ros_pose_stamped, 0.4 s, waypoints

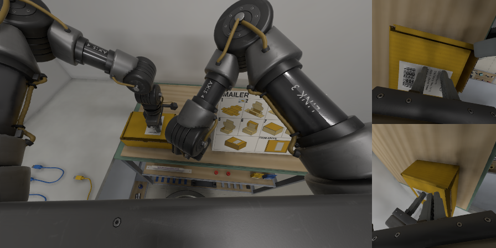R 402 56 129, 57 42 -71, -80 7 -60, 3. L 466 123 104, 2 0 -100, -100 9 -2, 30. Base. Head -1 54. Camera 122 -2 605, 58 -1 -81, -2 -100 0
right_pose: {position: {x: 0.4024, y: 0.0556, z: 0.1291}, orientation: {x: -0.679, y: 0.626, z: -0.072, w: 0.377}}
right_gripper: {position: 0.0033}
left_pose: {position: {x: 0.4663, y: 0.1228, z: 0.1045}, orientation: {x: -0.675, y: 0.738, z: -0.005, w: 0.006}}
left_gripper: {position: 0.0301}
base: {forward: 0.0000, left: 0.0000, turn_left: 0.000}
head: {pan: -0.020, tilt: 0.951}

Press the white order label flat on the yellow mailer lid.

right_pose: {position: {x: 0.4075, y: 0.0602, z: 0.1200}, orientation: {x: -0.679, y: 0.626, z: -0.072, w: 0.376}}
right_gripper: {position: 0.0066}
left_pose: {position: {x: 0.4649, y: 0.1228, z: 0.1004}, orientation: {x: -0.678, y: 0.735, z: -0.002, w: -0.003}}
left_gripper: {position: 0.0299}
